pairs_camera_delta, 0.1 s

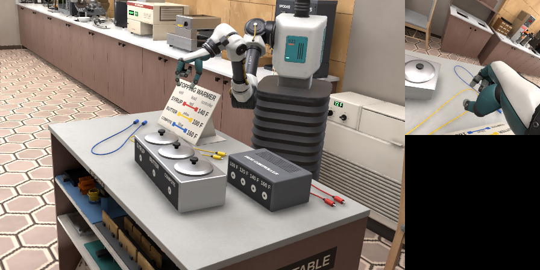R -60 -180 1606, -22 97 12, -96 -20 -18, 18, tips 15 24 124, 15 69 126, 6 43 74, -10 40 66, -21 39 59. Base. Camera 600, 5 -94 -33

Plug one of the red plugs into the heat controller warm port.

position x=+1 y=+0 z=+0 rotation rx=-0.1 ry=+0.0 rz=+0.1 grip=+1 thumb thumb_x=+0 thumb_y=+0 thumb_z=+0 index index_x=+0 index_y=+1 index_z=+0 middle middle_x=+0 middle_y=+0 middle_z=-1 ring ring_x=+0 ring_y=+0 ring_z=+0 little little_x=+0 little_y=+0 little_z=+0 | base forward=+34 left=+10 turn_left=+4.9
